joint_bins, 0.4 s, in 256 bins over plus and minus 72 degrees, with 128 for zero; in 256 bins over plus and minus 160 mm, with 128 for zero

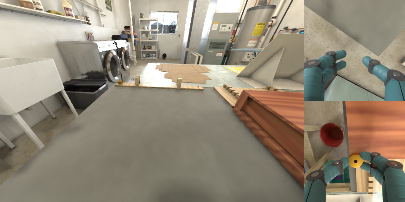R joints 46 126 -103 77 150 -52 -118, 88 -759 123, 0 0 -100, 59 81 0, 20, tips 0 -19 145, 12 19 146, -12 18 146. L joints 99 62 -93 109 -85 71 -118, 436 173 111, 0 0 -100, -100 8 0, 31, tips 0 25 146, 12 -23 146, -12 -24 147. Torso joints 475. Base. Head -30 32. Camera 186 -45 249, 73 -42 -53, -50 -87 0

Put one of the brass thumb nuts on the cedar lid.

128 128 127 128 128 129 128 11 128 128 128 128 128 128 128 128 128 128 128 128 128 128 128 128 62 128 128 128 128 128 128 128 128 128 128 128 128 128 128 128
